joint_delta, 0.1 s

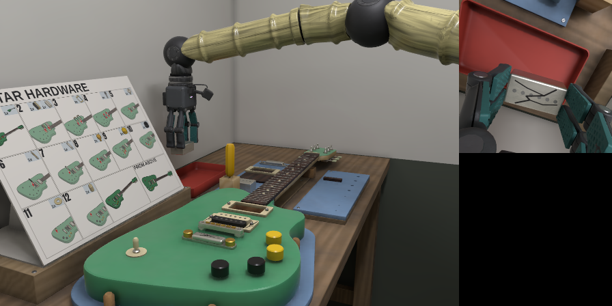R joints 109 33 43 44 -52 -79 2, 979 -509 122, -1 1 -100, 3 100 1, 70. Torso joints 633. Base. Camera 469 568 379, 32 -92 -24, -94 -33 0

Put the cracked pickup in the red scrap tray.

R466485491462510519523492 B500500500
